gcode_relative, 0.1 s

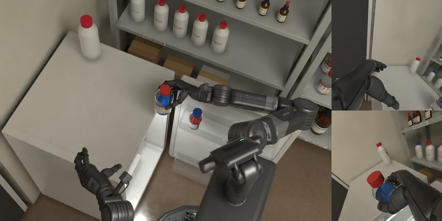R 352 -352 977, 61 64 -46, 73 -69 0, 61, tips 15 8 125, 21 84 125, 4 85 125, -13 84 121, -28 82 110. L 409 30 1170, 17 -76 -62, -98 -7 -19, 96, tips 15 12 123, 21 -106 124, 4 -106 125, -13 -107 122, -28 -104 102. Camera 89 436 2445, 14 -45 -88, -92 -39 5

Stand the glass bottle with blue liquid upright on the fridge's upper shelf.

T1 G91 G1 X-9.9 Y7.2 Z-19.2 A0.0 B0.0 C0.0 S46.2
T2 G91 G1 X-0.4 Y0.0 Z0.1
